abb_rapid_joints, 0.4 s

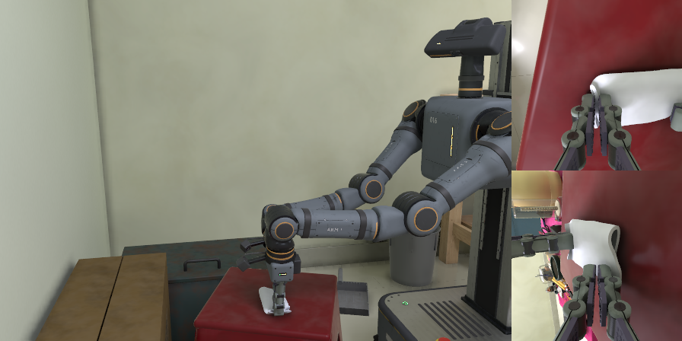R joints 39 -11 45 49 -75 3, 615 81 455, 10 84 -54, -6 -54 -84, 2. L joints 49 1 46 10 -96 -2, 640 186 451, 0 -17 -99, -4 -98 17, 3. Torso joints 325. Camera 849 1176 1007, -16 -97 -21, -99 16 -2
T_ROB_R: MoveAbsJ [39.2,-11.3,44.6,48.8,-74.7,2.8], vmax, fine, tool0;
T_ROB_R: g_MoveTo 2.2;
T_ROB_L: MoveAbsJ [49.3,0.8,46.2,10.3,-95.5,-1.7], vmax, fine, tool0;
T_ROB_L: g_MoveTo 3.1;
Set_torso [325.4];

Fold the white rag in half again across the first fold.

T_ROB_R: MoveAbsJ [39.4,-11.3,44.0,48.8,-74.4,2.6], vmax, fine, tool0;
T_ROB_R: g_MoveTo 6.2;
T_ROB_L: MoveAbsJ [50.2,-5.3,52.2,1.1,-102.2,2.2], vmax, fine, tool0;
T_ROB_L: g_MoveTo 1.6;
